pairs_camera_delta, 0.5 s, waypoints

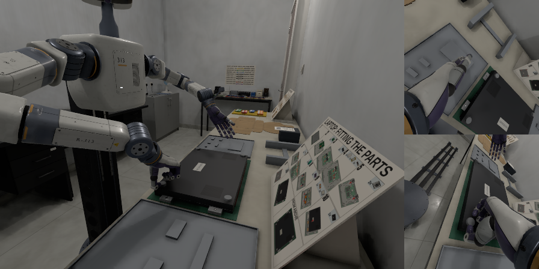R -128 169 654, -2 95 32, 51 -26 82, 15, tips 17 26 106, 17 69 108, 6 44 75, -10 40 66, -21 39 60. L 98 -30 1003, 0 74 -67, -68 -49 -54, 30, tips 56 -104 74, 27 -143 97, 4 -154 102, -18 -145 97, -40 -123 85. Base. Camera 380, 3 -95 -30

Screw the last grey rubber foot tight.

R: position x=-1 y=+4 z=+1 grip=-1 thumb thumb_x=+0 thumb_y=+0 thumb_z=+0 index index_x=-1 index_y=+0 index_z=+0 middle middle_x=+0 middle_y=+0 middle_z=+0 ring ring_x=+0 ring_y=+0 ring_z=+0 little little_x=+0 little_y=+0 little_z=+0 | L: position x=+0 y=+0 z=+0 grip=-1 thumb thumb_x=+1 thumb_y=+0 thumb_z=+0 index index_x=+0 index_y=+0 index_z=+0 middle middle_x=+0 middle_y=+1 middle_z=+1 ring ring_x=+0 ring_y=+0 ring_z=+0 little little_x=+0 little_y=+0 little_z=+0
